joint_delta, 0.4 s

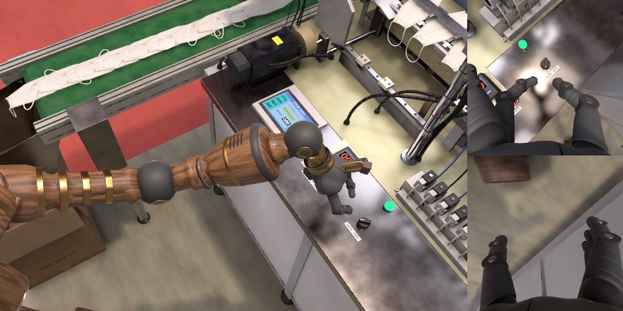R joints -33 6 69 1 -30 1, 96 -306 302, 10 -7 -99, 99 3 10, 126, tips 0 -75 145, 23 74 147, 0 74 147, -23 74 147. L joints 58 30 58 -151 85 -108, 780 511 949, 57 -4 -82, -6 -100 0, 24, tips 0 22 145, 23 -103 129, 0 -20 147, -23 -103 129. Torso joints 631. Camera 643 19 1871, -14 50 -85, 97 26 -1

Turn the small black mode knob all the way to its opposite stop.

R500500501500500500500 L592452297434407450499t500500500i500500500m500500500r500499500
